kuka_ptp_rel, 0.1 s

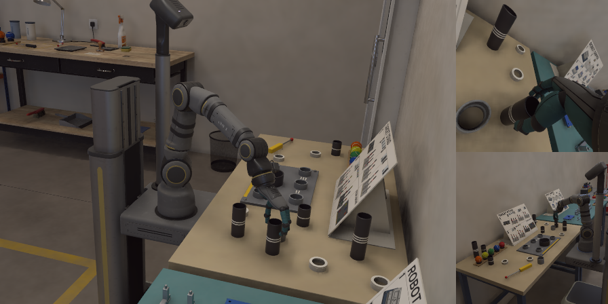R joints -20 4 -53 110 -4 32 11, 445 -235 84, 0 0 -100, 77 -64 0, 56, tips 13 5 104, 18 73 106, 3 73 105. Torso joints 355. Base. Camera 585 -1310 701, -24 90 -36, 96 28 5

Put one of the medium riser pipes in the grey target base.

GRIP(49.2)
SET_thumb({thumb_x -0.2, thumb_y 6.8, thumb_z 0.2})
SET_index({index_x 0.0, index_y -4.2, index_z -1.0})
SET_middle({middle_x 0.0, middle_y -6.2, middle_z 0.0})
